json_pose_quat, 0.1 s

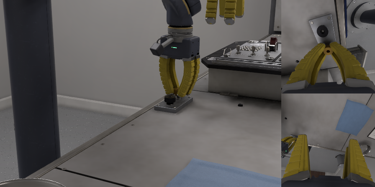R 591 -529 1030, 0 0 -100, -20 -98 0, 110. L 498 -226 806, 0 2 -100, -88 47 1, 11. Camera 540 -1278 1103, -13 95 -27, 99 13 0
{"right": {"position": [0.591, -0.529, 1.030], "rotation": [0.002, 0.995, -0.100, 0.000], "gripper": 0.110}, "left": {"position": [0.498, -0.226, 0.806], "rotation": [0.002, -0.517, 0.856, 0.008], "gripper": 0.011}}

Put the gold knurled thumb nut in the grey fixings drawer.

{"left": {"rotation": [0.004, -0.593, 0.805, 0.008], "gripper": 0.002}}
